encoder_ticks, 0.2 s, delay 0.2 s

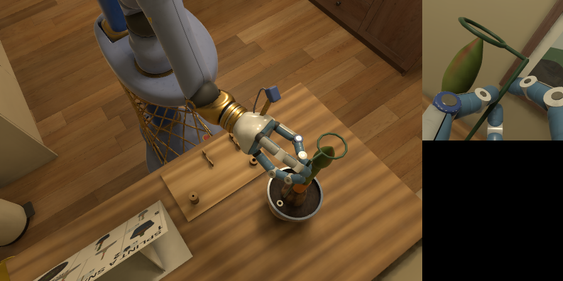R joints 18 21 12 131 -22 -63 95, 638 22 358, 97 24 1, 24 -97 1, 16, tips 0 -1 144, 18 15 147, -19 14 148. Torso joints 584. Base. Camera 700 -198 843, -38 21 -90, 58 82 -5
2248,2288,2189,3544,1795,1335,3134,16,0,-1,144,18,15,147,-19,14,148,584,0,0,2048

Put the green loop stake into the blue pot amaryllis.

2245,2327,2187,3546,1799,1298,3112,16,0,7,139,18,10,146,-18,9,147,584,0,0,2048
